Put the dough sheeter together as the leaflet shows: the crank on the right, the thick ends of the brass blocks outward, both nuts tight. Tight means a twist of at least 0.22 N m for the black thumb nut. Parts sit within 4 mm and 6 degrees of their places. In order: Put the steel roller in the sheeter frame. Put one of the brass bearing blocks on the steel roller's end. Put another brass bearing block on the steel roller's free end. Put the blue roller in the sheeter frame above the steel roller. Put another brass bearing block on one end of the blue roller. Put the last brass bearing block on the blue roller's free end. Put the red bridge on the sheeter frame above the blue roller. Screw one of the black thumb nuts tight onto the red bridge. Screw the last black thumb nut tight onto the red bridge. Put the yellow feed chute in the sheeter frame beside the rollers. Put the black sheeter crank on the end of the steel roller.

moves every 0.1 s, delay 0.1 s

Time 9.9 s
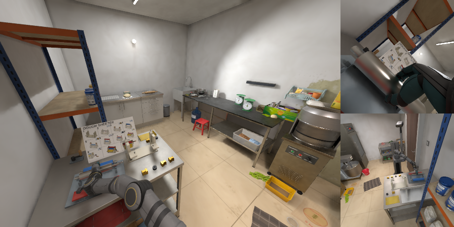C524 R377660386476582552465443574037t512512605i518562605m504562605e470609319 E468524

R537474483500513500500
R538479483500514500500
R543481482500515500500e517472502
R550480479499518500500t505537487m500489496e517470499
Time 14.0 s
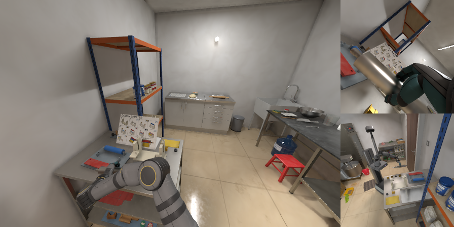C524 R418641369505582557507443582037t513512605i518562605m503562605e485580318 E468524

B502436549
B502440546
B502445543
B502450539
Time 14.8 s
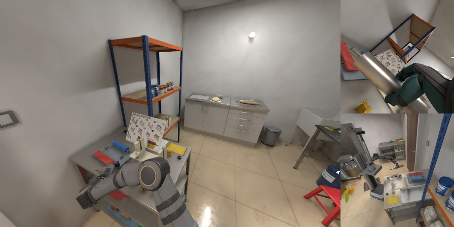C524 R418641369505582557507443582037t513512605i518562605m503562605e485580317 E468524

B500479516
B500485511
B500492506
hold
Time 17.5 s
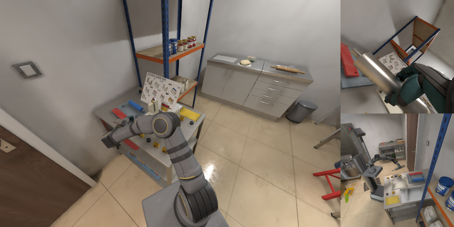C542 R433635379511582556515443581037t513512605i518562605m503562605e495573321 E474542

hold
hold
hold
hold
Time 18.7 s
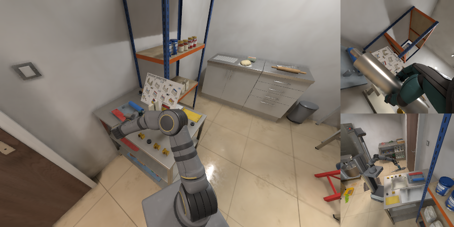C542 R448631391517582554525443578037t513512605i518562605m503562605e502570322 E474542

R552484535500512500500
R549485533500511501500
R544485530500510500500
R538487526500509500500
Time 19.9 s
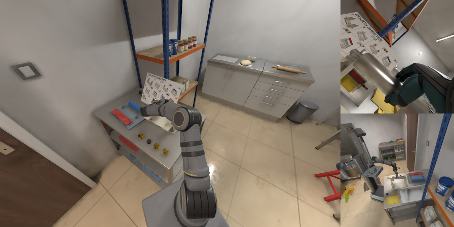C542 R488629418532583546549444567037t513512605i518562605m503562605e514573327 E474542

Rm501490498
hold
hold
hold
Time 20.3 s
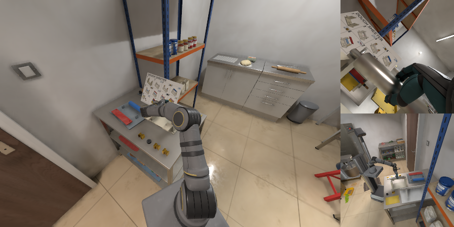C542 R488630418533583546549444567037t513512605i518562605m504562606e513573328 E474542

R500496498
hold
hold
hold
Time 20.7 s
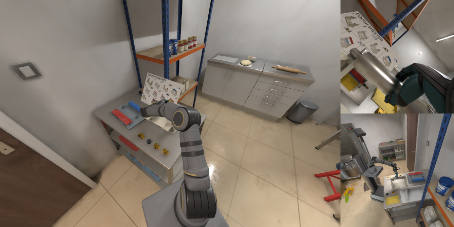C542 R488630418533583546549444567037t513512605i518562605m504562606e514573327 E474542

R500498499501499502500
R500500499502497503500
R500501500503496504500e507499501
R499502500503496504500
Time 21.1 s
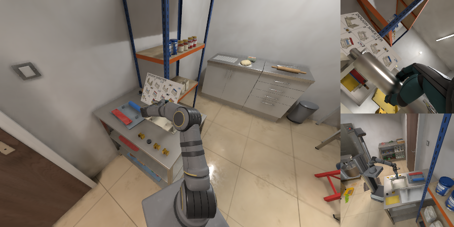C542 R488630418531583547549444567037t513512605i518562605m504562606e514572327 E474542

R499505500
R500509499
R500512499
R500511499t505537486m500490497
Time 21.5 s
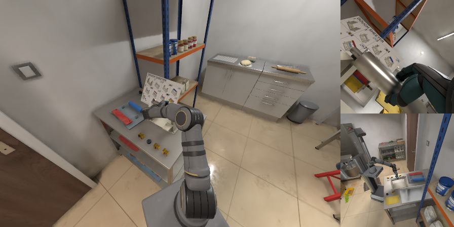C542 R488633419526582550549444567037t513512605i518562605m504562606e516573328 E474542

R501507499
hold
hold
hold
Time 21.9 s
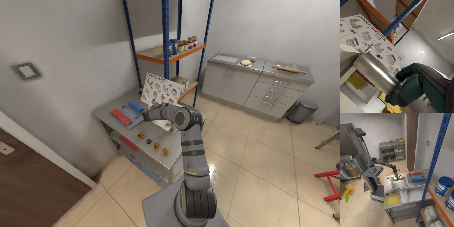C542 R488637419526582550548444567037t513513604i518562605m504562606e515575329 E474542

R500506499
R500515499499500501500
R500526499
R500531499498500501500
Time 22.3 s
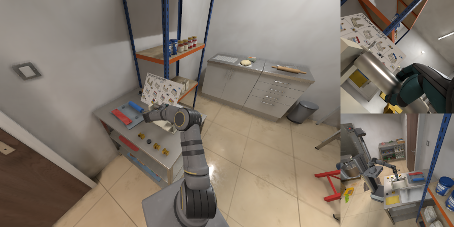C542 R488641419526583550549445567037t514513604i518562605m504562606e515576330 E474542

R500533499
R500532499498500502500
R500526498
R500518498
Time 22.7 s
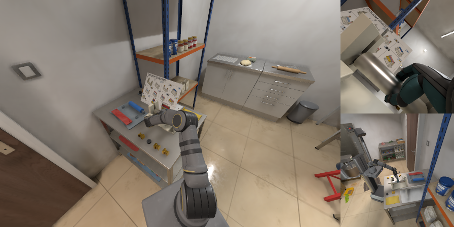C542 R488653419525584548549447569037t514513604i518562605m504562606e513582333 E474542

R500508498
R500502498
hold
hold
R501501499t503528492i499483496m500491497
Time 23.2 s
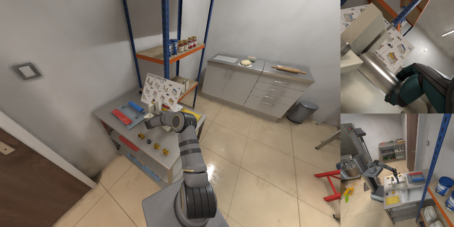C542 R488657419524584548550447569037t514514604i518563605m504563606e513585335 E474542

Rt501510498i499494499m500497499
Rt500499500i500501500m500500501
Rt500498500m500501500
Rt500498500i500501500m500501500
R500500500t500498500i500501500m500502499
Rt500495500i500505500m500505500
Rt499492500i500511500m500509499
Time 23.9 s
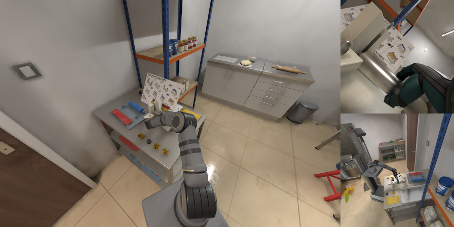C542 R488657419524585548550447569042t514511604i518566605m504566606e513585335 E474542

Rt499494500i500509500m500507500
Rt499497500i500503499
Ri499499500
Rt500501500
R501498500m500500499
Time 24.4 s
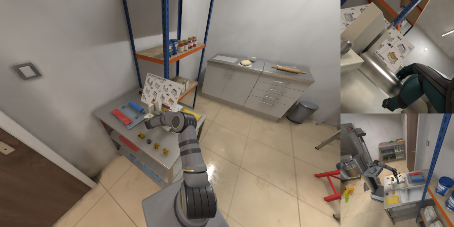C542 R488657419524585548550447569058t513504604i518574605m504574606e513585335 E474542

R501489500
R500479500
R500466500e507483492
R500457500500500499500e508479490
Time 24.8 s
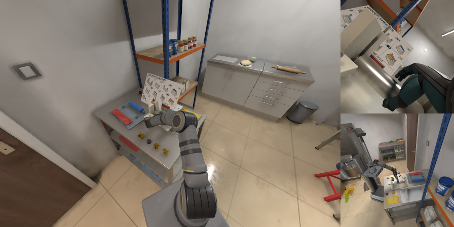C542 R488653419524585548550447569057t513505604i517574606m504574605e513583334 E474542

R503447500500498498500
R504440500500496497500
R509440501500491494500
R512446502499487490500
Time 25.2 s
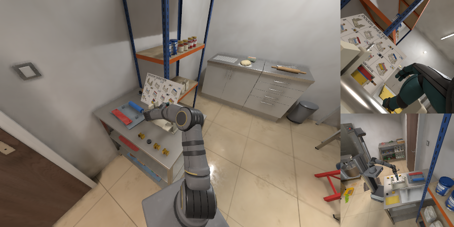C542 R488635419525584548546446570056t513505604i517574606m504574605e516574329 E474542

R516460502499483488500
R516473502500482487500
R516486502500483488500
R514494502500485489500
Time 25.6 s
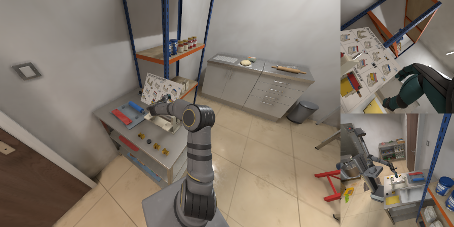C542 R494621420527580553524441577056t513505604i517574606m504574605e521564320 E474542

R513498503500486490500
R513500503500486491500
R514500503499485491500e513494490
R516501503497483490500e515494489
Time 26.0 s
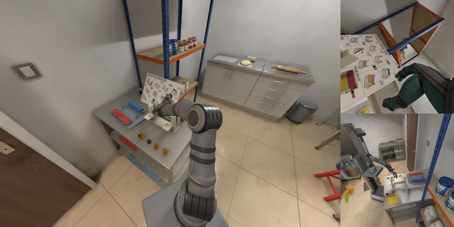C542 R498620421527577558502439580056t513505604i517574606m504574605e525560316 E474542

R518501503495481490500
R518501503494480490500
R519500503492480491500
R519500503490480492500
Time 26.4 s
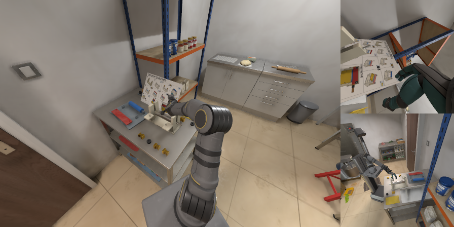C542 R504620422523577559477445580056t513505604i517574606m504574605e530558312 E474542

R519499504489481493500
R518500504488482494500
R516500505487482495500
R515500504486483496500
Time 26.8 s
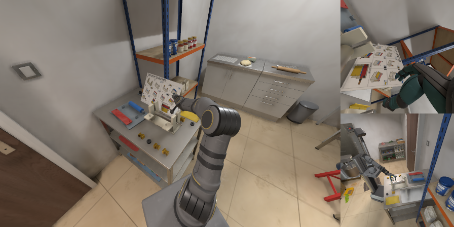C542 R510621423517583553454459579056t513505604i517574606m504574605e534557310 E474542

R513499504487486497500
R511500503488489498500
R510502503488489498500
R512505504486488498500
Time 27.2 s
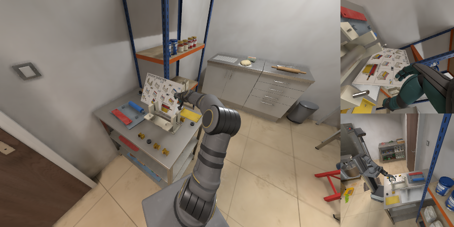C542 R514621424513590542440473575056t513505604i517574606m504574605e536559312 E474542

R514512505485486497500
R515520505484485497500
R515535504484485497500
R513548504485486497500
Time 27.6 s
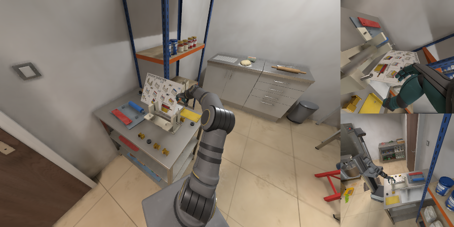C542 R519626425510596527427488567056t513505604i517574606m504574605e537565319 E474542

R510559503488489498500
R506563502492492498500
R504558501
R502547500
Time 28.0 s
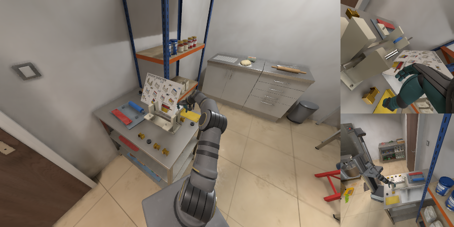C542 R523646425510598515418499558056t513505604i517574606m504574605e539579329 E474542

R500529500500500500500
hold
hold
hold
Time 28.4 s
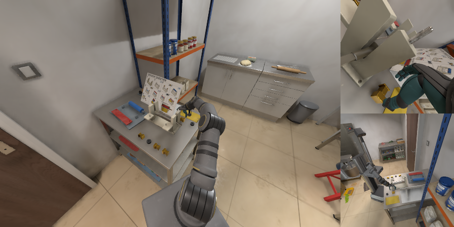C542 R523656425510598514418500557056t513505604i517574606m504574605e540585332 E474542

hold
hold
R500500500
R500500501
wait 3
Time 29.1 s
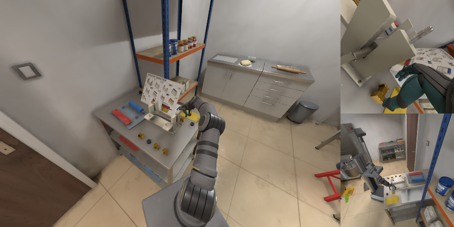C542 R523656425510598514418500558056t513505604i517574606m504574605e540585332 E474542

R500505501
R501511503
R501519505
R502523506500501500500
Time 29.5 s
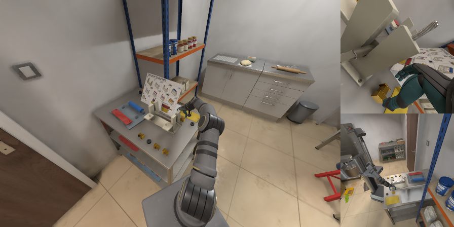C542 R523658426510598514418500558056t513505604i517574606m504574605e540586332 E474542

R502524506
R503523505
R502519503
R502515502
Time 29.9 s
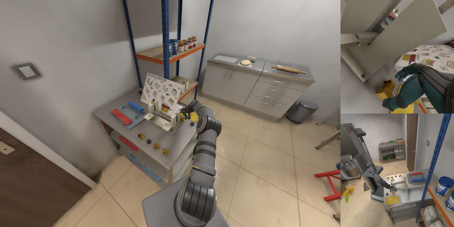C542 R524667428510599514419500558056t513505604i517574606m504574605e540592335 E474542

R501508501
hold
hold
hold
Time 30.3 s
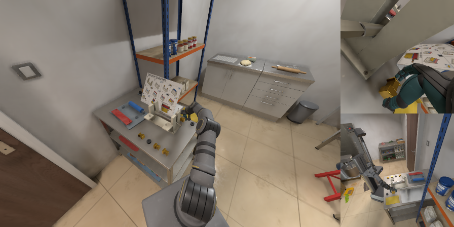C542 R524670428510598514419500558056t513505604i517574606m504574605e540595336 E474542

R500500500t500506500i500496499m500495500
hold
Rt500506500i500495500m500495500
Rt500505500i500494500m500495500
Rt500504500m500495500
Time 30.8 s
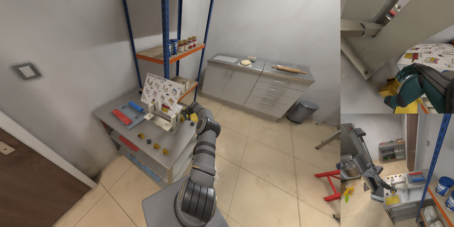C542 R524670428510598514419500558045t513511604i517569605m504569605e540595336 E474542

Rt500504500i500495500m500495500
Rt500499500i501495500m499496500
Rm499496500
R499497500t500506500i500497500m500499500
R500491500t501522496i499490498m500496499
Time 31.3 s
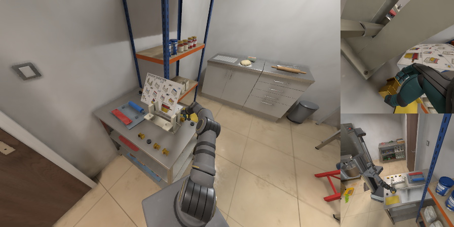C542 R524670428510598514419500558039t513511604i518563605m503563605e540595336 E474542

R500486500t503534490i499483495m501492497
R500482500t503534488i499479494m500489497
R500485500t503534488i500476493m500486496
R500490500
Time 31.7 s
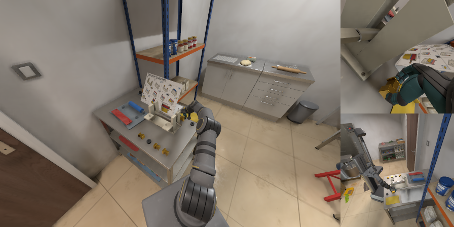C542 R524666428510598514419500558035t513516604i517563605m504563605e540593335 E474542

hold
Rt503535487i498477493m501487496
hold
hold
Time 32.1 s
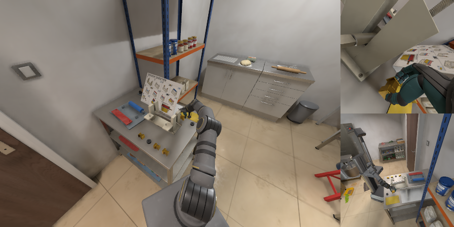C542 R524664428510598514419500558034t513515605i518562605m503563605e540592335 E474542

R499483499
R499466499
R499447499
R499439498
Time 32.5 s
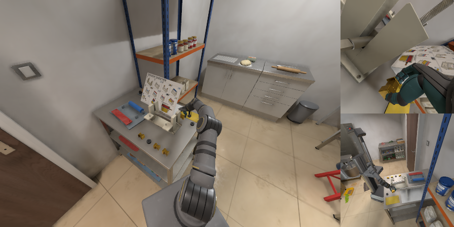C542 R524660428510598514419500558034t513515605i517562605m504563605e540590334 E474542

R498434496500500501500
R497433494
R495435490501500502500
R493439486502500503500
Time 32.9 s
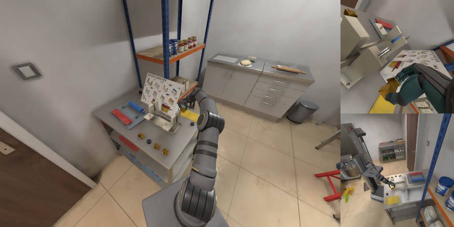C542 R523638427509598515419499558034t513515605i517562605m504563605e538580330 E474542

R492453482502500504500
R490467479502500504500
R486476471503500506500
R482477463505500507500
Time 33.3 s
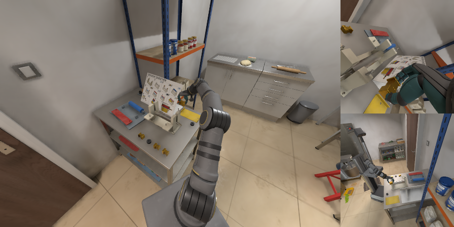C542 R521620422506598517419495558034t513515605i517562605m504563605e538570323 E474542

R482479461505500508500
R484486465504500507500
R486503470503499506500
R488521474503499505500
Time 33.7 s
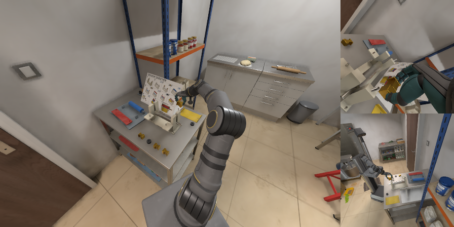C542 R514613410497597523420484558034t513515605i517562605m504563605e539558309 E474542

R491532481
R495533490501500502500
R498523497
hold
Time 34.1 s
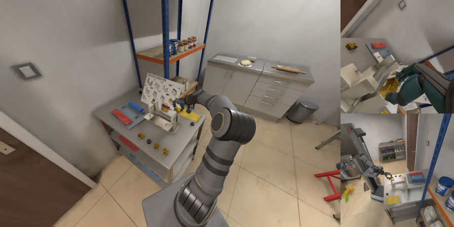C542 R511622402493596526420479557034t513515605i517562605m504563605e540556304 E474542

hold
hold
R501503500499500500500
R501507500499499501500
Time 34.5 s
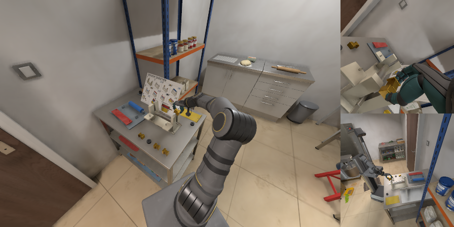C542 R511625402493596526421479557034t513515605i517562605m504563605e541557305 E474542

R501509500t502534487
R500508500
R500505500
R499503500
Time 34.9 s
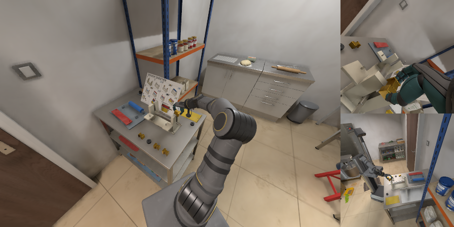C542 R511628402491596525420478556034t513515604i517562605m504563605e543558306 E474542

R499501501
R498502502499500499500
R497503503498500497500
R496504503496500495500
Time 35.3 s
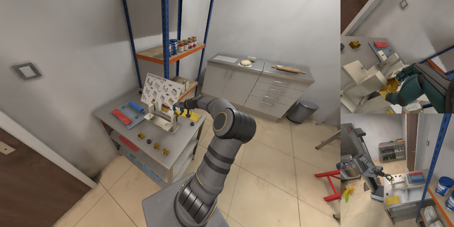C542 R511629402492597525420479556034t513515604i517562605m504563605e543558307 E474542

R496506503494500492500
R496507503492500490500
R497505502492500489500
R498504502493500490500
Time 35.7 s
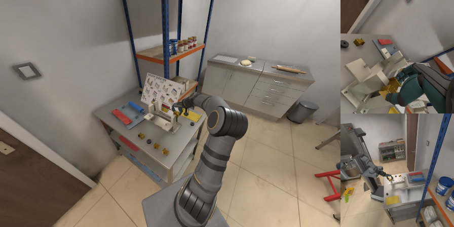C542 R510631403501598518419490557034t513515604i517562605m504563605e539558309 E474542

R499503501496500493500
hold
hold
hold
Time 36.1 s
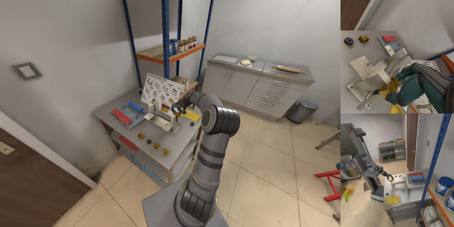C542 R510632403508599513418499558034t513516604i517562605m504563605e535558311 E474542

R500506500
R500514500
R500523499
R501527500
R500529499
